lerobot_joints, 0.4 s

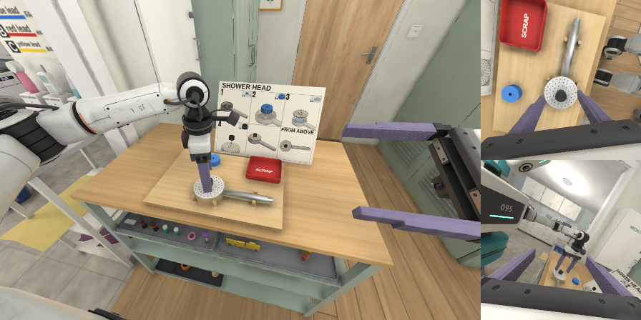R joints 31 36 -4 115 -57 78 -60, 380 -88 296, -7 100 -7, 94 9 34, 128. L joints 88 47 -80 100 -90 99 -11, 470 227 91, 0 0 -100, -90 -43 0, 82. Torso joints 305. Camera 151 25 463, 73 22 -64, 29 -96 0
{"right_j1.pos": 31.1, "right_j2.pos": 36.0, "right_j3.pos": -3.6, "right_j4.pos": 114.9, "right_j5.pos": -57.3, "right_j6.pos": 78.5, "right_j7.pos": -60.1, "right_grip.pos": 100, "left_j1.pos": 88.2, "left_j2.pos": 46.6, "left_j3.pos": -80.3, "left_j4.pos": 100.1, "left_j5.pos": -89.7, "left_j6.pos": 98.8, "left_j7.pos": -11.2, "left_grip.pos": 64, "t1.pos": 304.5}

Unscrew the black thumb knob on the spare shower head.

{"right_j1.pos": 31.1, "right_j2.pos": 36.0, "right_j3.pos": -3.6, "right_j4.pos": 114.9, "right_j5.pos": -57.3, "right_j6.pos": 78.4, "right_j7.pos": -60.1, "right_grip.pos": 100, "left_j1.pos": 86.4, "left_j2.pos": 47.0, "left_j3.pos": -80.9, "left_j4.pos": 100.5, "left_j5.pos": -91.1, "left_j6.pos": 96.9, "left_j7.pos": -11.4, "left_grip.pos": 35, "t1.pos": 304.5}
